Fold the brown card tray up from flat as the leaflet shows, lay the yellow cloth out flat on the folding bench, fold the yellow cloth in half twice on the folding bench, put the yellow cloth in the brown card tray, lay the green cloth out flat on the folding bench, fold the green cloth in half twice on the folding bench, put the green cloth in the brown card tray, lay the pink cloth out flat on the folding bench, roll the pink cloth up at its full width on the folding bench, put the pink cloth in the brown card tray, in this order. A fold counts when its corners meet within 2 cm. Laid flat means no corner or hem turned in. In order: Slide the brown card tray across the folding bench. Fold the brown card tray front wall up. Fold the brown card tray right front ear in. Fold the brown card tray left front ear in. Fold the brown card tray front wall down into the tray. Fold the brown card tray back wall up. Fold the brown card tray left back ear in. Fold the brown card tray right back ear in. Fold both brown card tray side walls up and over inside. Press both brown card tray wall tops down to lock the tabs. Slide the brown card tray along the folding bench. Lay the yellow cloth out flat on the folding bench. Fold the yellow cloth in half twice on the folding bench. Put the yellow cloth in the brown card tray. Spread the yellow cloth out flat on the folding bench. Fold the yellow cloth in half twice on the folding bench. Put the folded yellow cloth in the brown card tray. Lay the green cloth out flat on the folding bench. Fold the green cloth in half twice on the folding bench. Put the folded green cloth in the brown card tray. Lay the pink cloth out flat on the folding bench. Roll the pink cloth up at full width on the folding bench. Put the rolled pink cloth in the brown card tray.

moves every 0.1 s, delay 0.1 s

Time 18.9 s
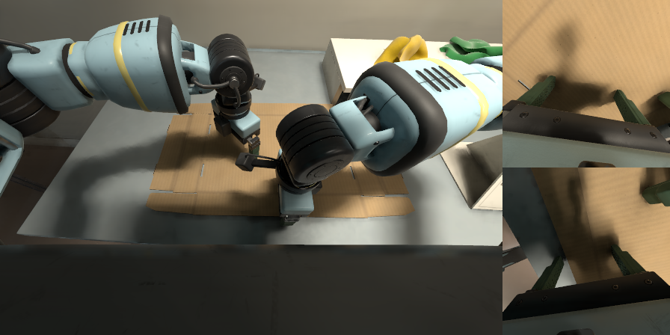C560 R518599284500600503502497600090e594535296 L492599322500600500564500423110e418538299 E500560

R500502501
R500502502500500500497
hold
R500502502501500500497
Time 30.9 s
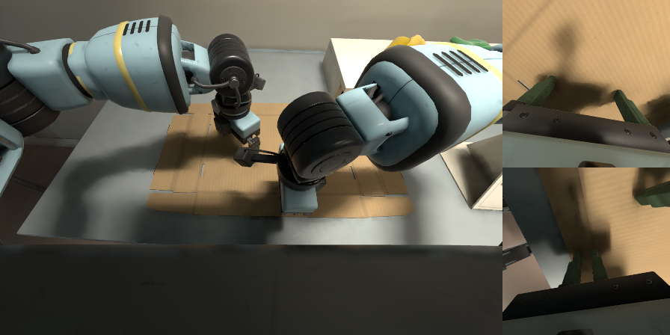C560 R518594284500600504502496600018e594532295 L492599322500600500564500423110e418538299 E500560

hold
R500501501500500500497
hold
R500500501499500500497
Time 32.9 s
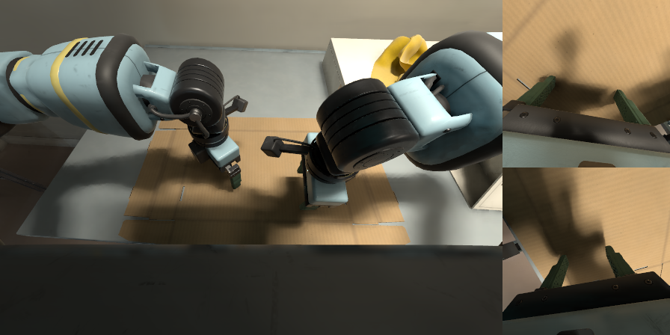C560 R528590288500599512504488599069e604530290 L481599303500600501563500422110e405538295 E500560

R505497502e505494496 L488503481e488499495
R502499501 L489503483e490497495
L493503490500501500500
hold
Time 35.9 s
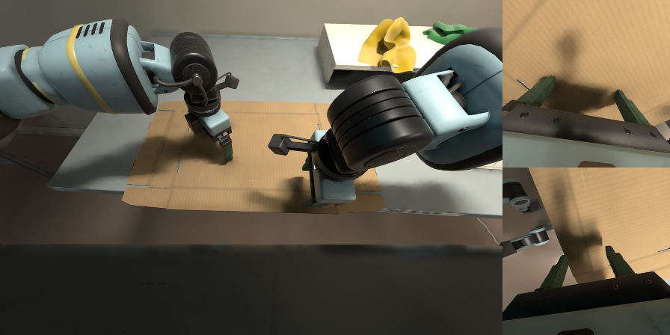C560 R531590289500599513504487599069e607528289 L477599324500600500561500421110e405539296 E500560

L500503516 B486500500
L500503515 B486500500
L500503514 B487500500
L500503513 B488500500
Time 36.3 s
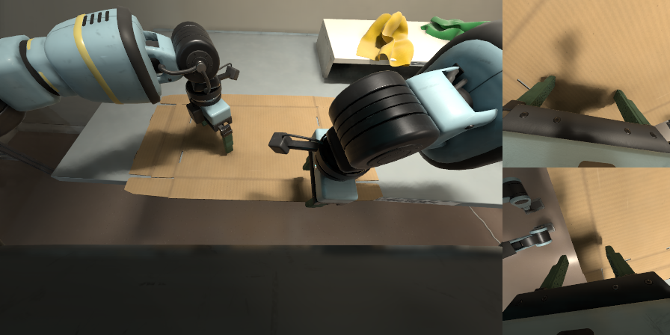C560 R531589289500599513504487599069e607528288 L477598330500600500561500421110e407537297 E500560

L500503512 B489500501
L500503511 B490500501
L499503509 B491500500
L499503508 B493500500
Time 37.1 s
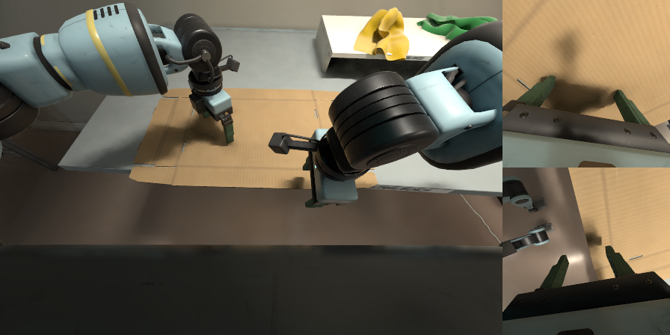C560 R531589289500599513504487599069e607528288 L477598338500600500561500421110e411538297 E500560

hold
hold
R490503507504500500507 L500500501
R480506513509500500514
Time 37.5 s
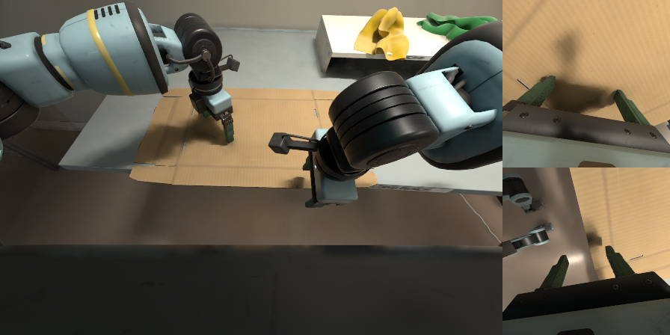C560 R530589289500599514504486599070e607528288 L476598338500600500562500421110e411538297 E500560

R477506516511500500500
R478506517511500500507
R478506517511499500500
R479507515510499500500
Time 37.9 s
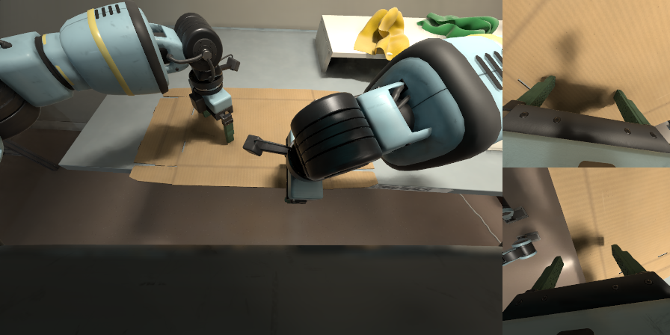C560 R520592296500595530504470595090e597528293 L477598338500600500562500421110e411538297 E500560

R487510512506500500500
R496514508
R500516506e500507501
R501515505
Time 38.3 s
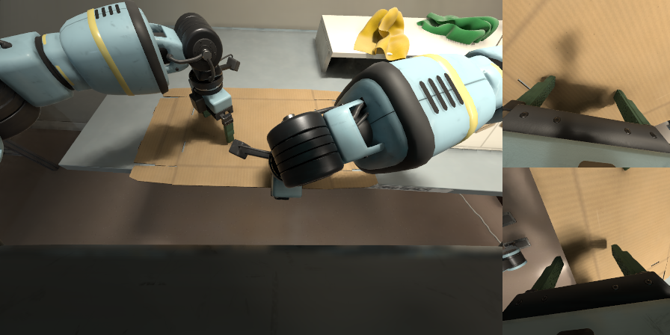C560 R516597301500593537504463593090e590531296 L477598338500600500562500421110e411538297 E500560

R500509503
hold
hold
hold
R500498504 L500501500
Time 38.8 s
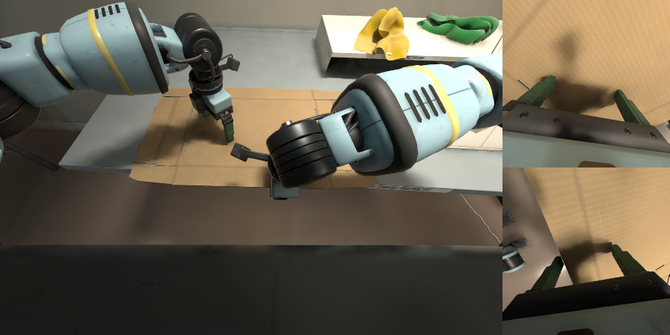C560 R516600302500593537504463593090e590533296 L477598338500600500562500421110e411538297 E500560

R500496507
R500494505 L500502500
R500492501
R500491501 L500503500
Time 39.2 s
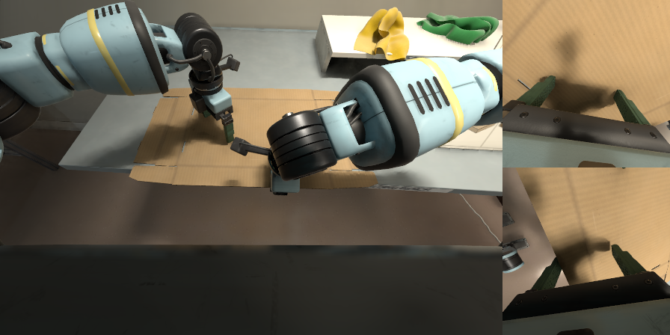C560 R516598304500593537504463593091e590532296 L477598338500600500562500421110e411538297 E500560

R500491502498500500500
R500491504497500501500
R499491506496500501500
R499490507496501500500
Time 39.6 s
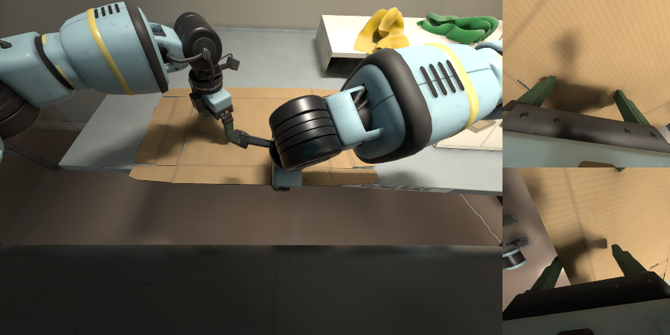C560 R516595305500594534503466594092e591531296 L477598338501600500562500422109e411538297 E500560

R499490508496501500500
R498492507
hold
hold
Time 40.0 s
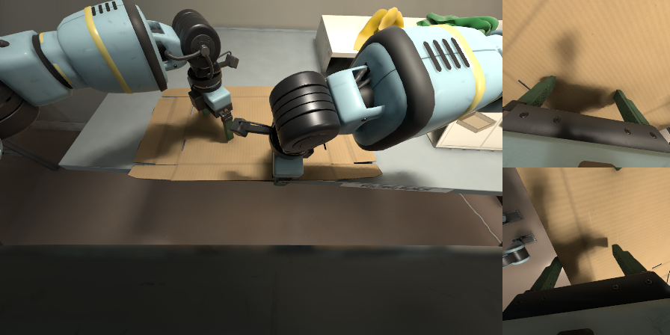C560 R516592306501596528503472596092e592529295 L477597339501600500562499422109e411538297 E500560

hold
R498501501502501502500
R498506498503501502500
R498508496504501501500 L500506497
R498508495504500501500
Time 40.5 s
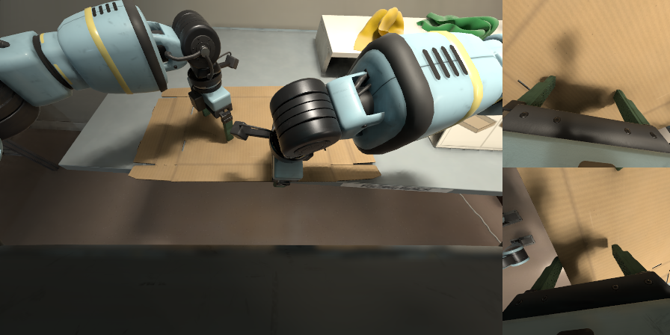C560 R516594305500595531503469595091e592530295 L476598339501600500562499422109e411538297 E500560

R499508495503500501500e498501501
R500508496502501500500
R500508497502501500500
R501507495
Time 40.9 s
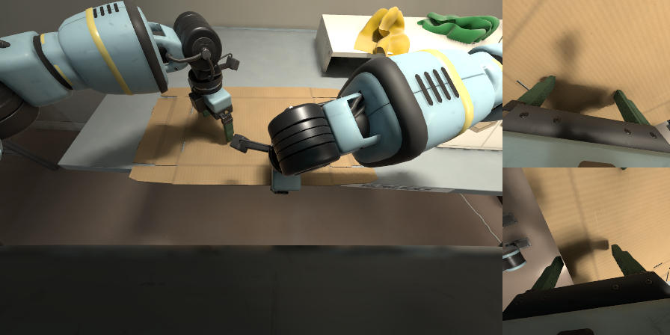C560 R515597303500594535504465593090e590531296 L476598338500600500562500421110e411537297 E500560

R509503484498500500500 L500503497500501500500
R518497472494500500500 L499502495500502500500
R521494468492500500500 L499503493500503500500
R520494470492500499500 L499503493500503499500
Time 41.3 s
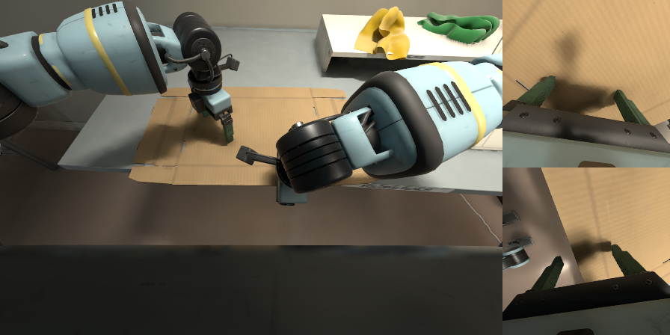C560 R519598296500595533504467594090e594532295 L476598337500600500561500421110e411537297 E500560

R512496482 L499503493500503500500
L498502493499502500500
R500500500
hold
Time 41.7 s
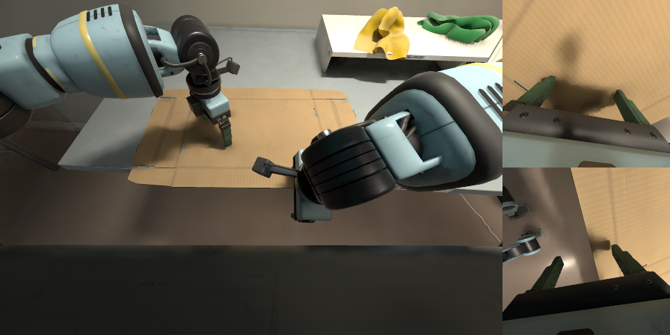C560 R525596288500597526504474596090e598531293 L476598335501600500558500418110e409538296 E500560

hold
R500499498 L500504499
R501498496 L500505499
R501497495 L500506496
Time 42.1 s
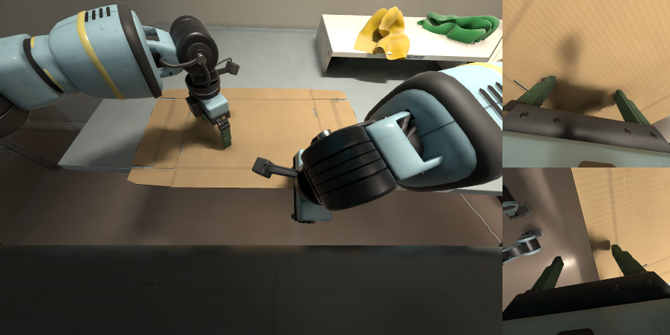C560 R525596287500597526504474597090e598531293 L476598334501600501557500418110e408538296 E500560

R500497495 L500506492
L500506490
R500500499 L500506490
L500506491
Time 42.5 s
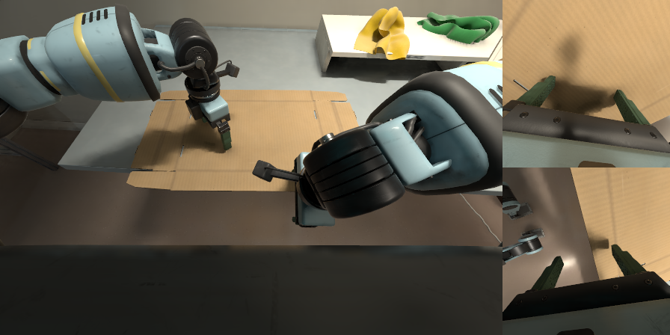C560 R525595286500597526504474596090e598530293 L476598332501600501558500418110e407538296 E500560

L500506492
L500506494
L500504497
L500496498
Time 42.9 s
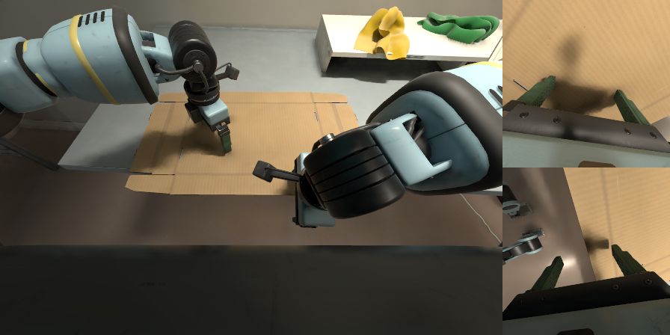C560 R525595286500597526504474597090e598531293 L476598330501600501558500418110e406538295 E500560

L498486498
L489476499500496500500
L479473499500491500500
L474472499500489500500e479484489
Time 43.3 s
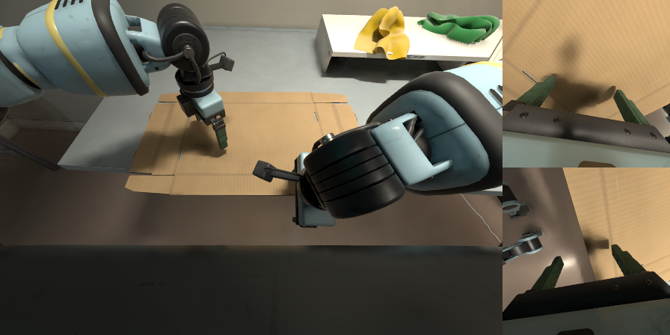C560 R525595286500597526504474597090e598530293 L473590329501600500561500421110e404535294 E500560

Re501496499 L473472499500489500500e480483488
L473473500500489501500
L476475500499490501500
R500500500 L485485500499493500500
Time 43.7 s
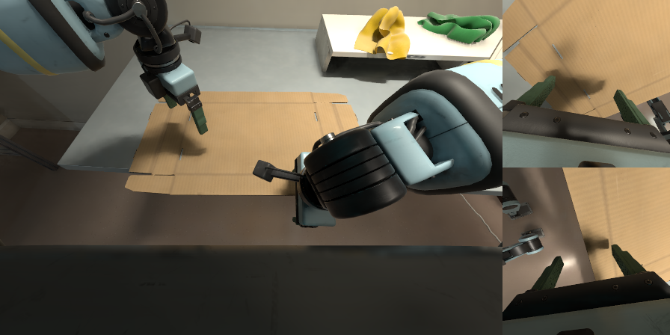C560 R525595286500597526504474596090e598530293 L461578328500600501574500432110e395528289 E500560

hold
L500500500500500501500
hold
B499500500
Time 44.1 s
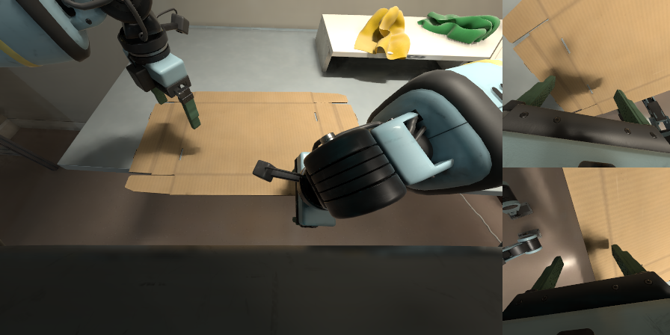C560 R525595286500597526504474597090e598530293 L458575328500600500576500435110e393527287 E500560

B490500500
B475500500
B462500500
B457500500
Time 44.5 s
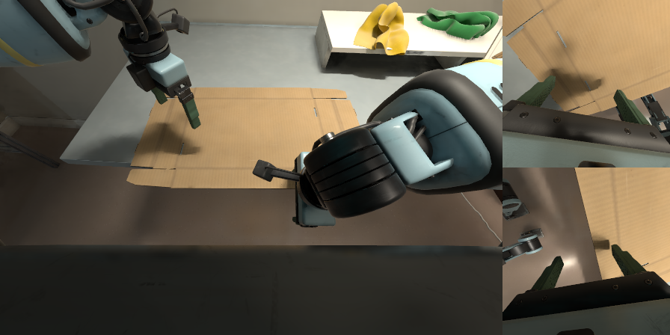C561 R525595285500597525504475597090e598530294 L458576328500600500576500435110e393526289 E500560

B461500500
B474500500
hold
hold
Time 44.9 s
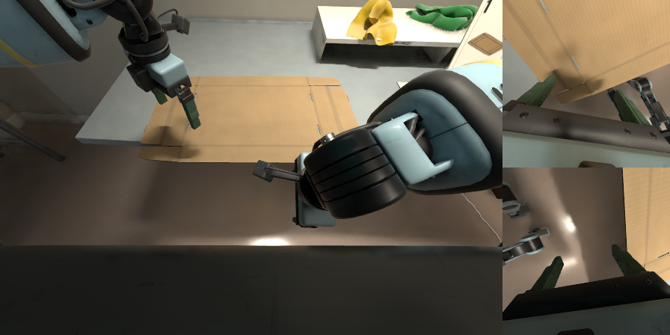C560 R525594286500596526504474596090e598530294 L458575329500600501576501435110e393527289 E500560

hold
hold
hold
hold
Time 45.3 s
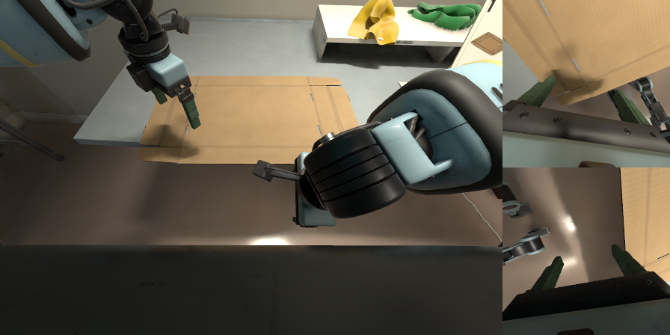C560 R525595286500597526504474597090e598530293 L458576328500600500576500435110e393526288 E500560

hold
hold
L500500500
hold
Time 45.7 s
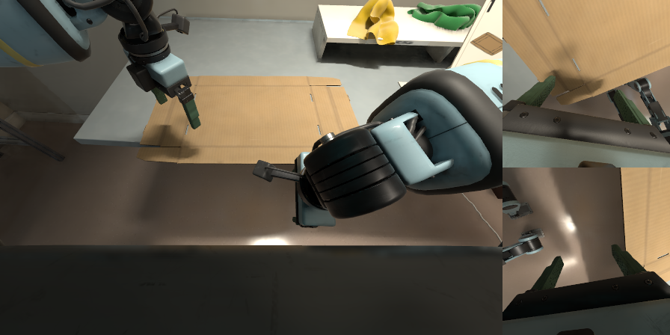C560 R525595286500597526504474597090e598530293 L458576328500600500576500435110e393526288 E500560

R498501502501500501480 L500500500
R492504507505498503500
R487507512509497504466
R486508514510497505500
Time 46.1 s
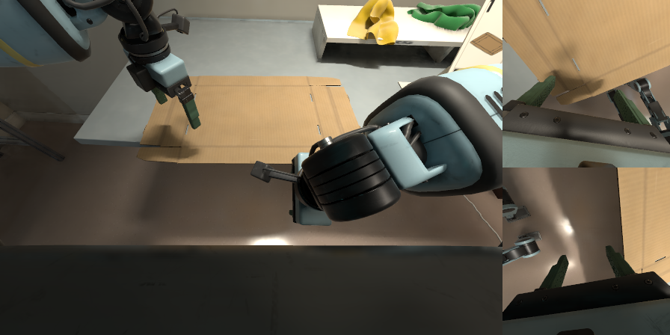C560 R523596288497595531503469595064e597531293 L458576328500600500576500435110e393526288 E500560

R488506513508497505500
R493503507505498503500e500516501
R498501502e502524499
Re504526498
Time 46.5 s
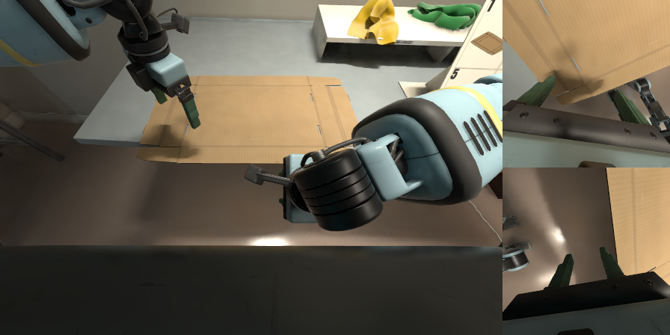C560 R519598292491591540501460592050e596535294 L458575328500600500576500435110e393526288 E500560

Re503526498
R500501501500500500480e502526497
R495502506504499501500e500519498
R490505511508497503500e497512499
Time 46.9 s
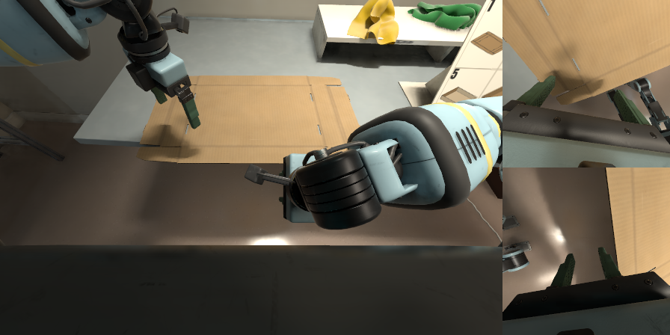C560 R518598293491591541502459591037e597547293 L458575328500600500576500435110e393527288 E500560

R490507511511498503500e495509501
R494506508514499501500e491508503
R497505505515500500500e489508504
R498505504515500500500e488509504
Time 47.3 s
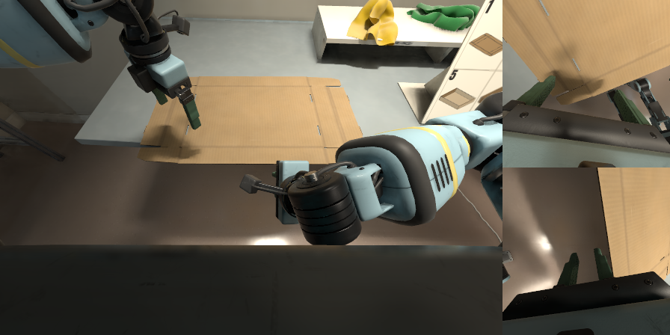C560 R515601297487582556500443582030e595552294 L458576329500600500576500435110e393527288 E500560

R498504504516500500500e487509504
R497504504515500500500
R497504503515500500500
R497504503515500500500
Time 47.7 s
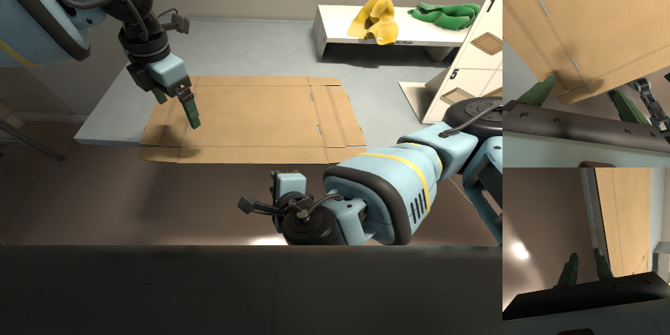C560 R514603298487566574501426567030e589556295 L458575328500600500576500435110e393526288 E500560

R498501504516500500500
R499498504516500500500
R500496503514500500500
R498496502512499500500e497516496
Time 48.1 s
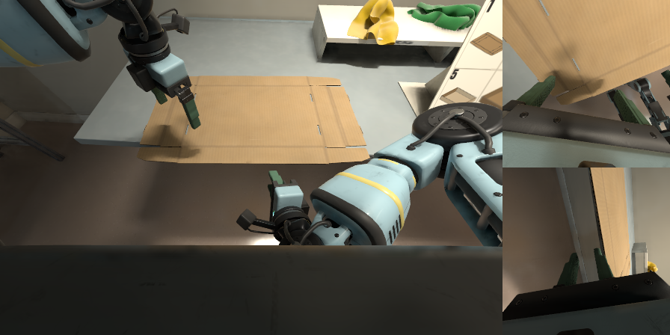C560 R513603300487547587501412548030e582560296 L458576328500600500576500435110e393526288 E500560

R499497503512500500500e515545480
R502497503513501500500e520551474
R503495503515501499500e512534480
R500494503516500499500e504519488
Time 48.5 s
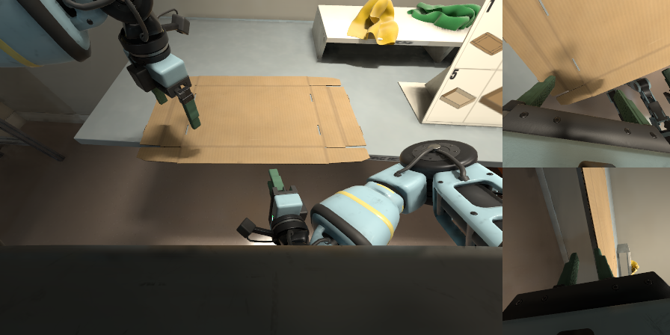C560 R513601301487530595500405530030e585575289 L458576328500600500576500435110e393527288 E500560

R499495503516500500500e501513492
R500495503516499500500e501511494
R500495503515499500500e503510494
R501497510510500500500e508508492
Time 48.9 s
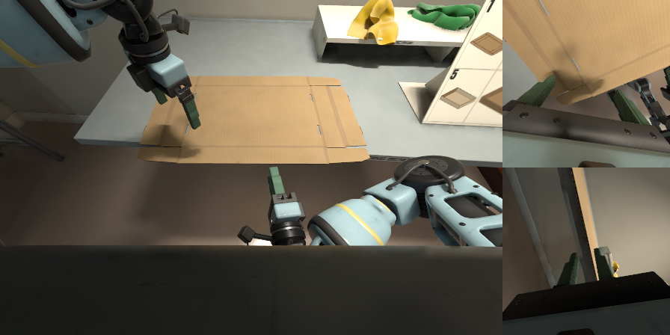C560 R513598302487506599500400506030e587581285 L458576328500600500576500435110e393526288 E500560

R501498518e513504492
R501500521e514503492
R501501522e513503492
R499500521e510503493
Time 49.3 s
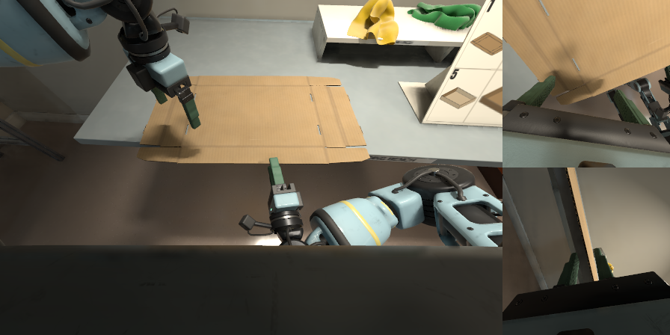C560 R513598310487500599500400500030e591584282 L458575328500600500576500435110e393526288 E500560

R499500518e506500497
R499500511e503498500
hold
hold
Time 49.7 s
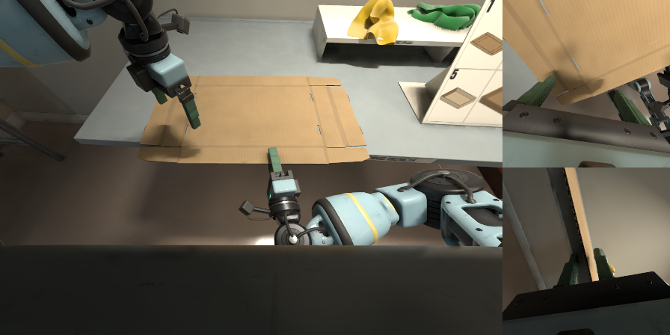C560 R513598317487500599500400500030e594584280 L458576328500600500576500435110e393527288 E500560

hold
R500500500500500500470
hold
hold
hold
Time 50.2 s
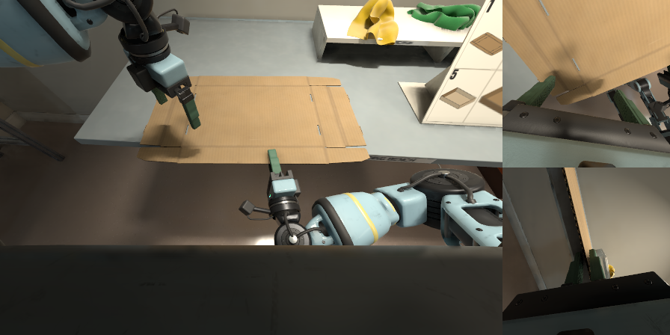C560 R513598317487500599500400500006e594584280 L458576328500600500576500435110e393527288 E500560

R500501500
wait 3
R500501500495500500500
R500500501491500500500
R500500501489500500500
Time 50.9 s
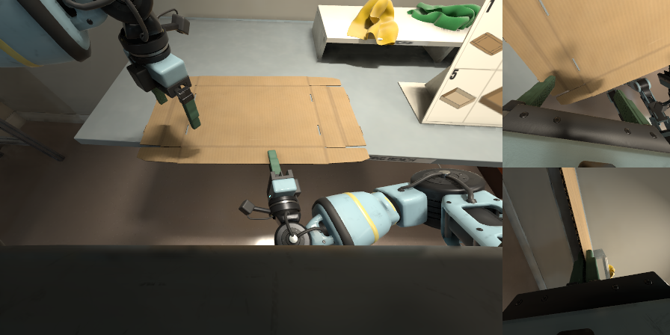C560 R513598317487502599500400502002e594584280 L458576328500600500576500435110e393527288 E500560

R501500501487500500500
R500500501485500500500
R500500501483500500500
R500500501483500500500e501492505
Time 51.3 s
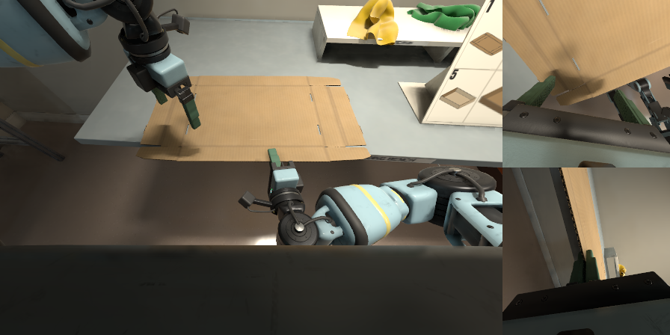C560 R513597317487520597500402520002e596582281 L458576328500600500576500435110e393527288 E500560

R500500501483500500500e500491506
R500500501482500500500e500492505
R500500501482500500500e500492505
R500501501482500500500
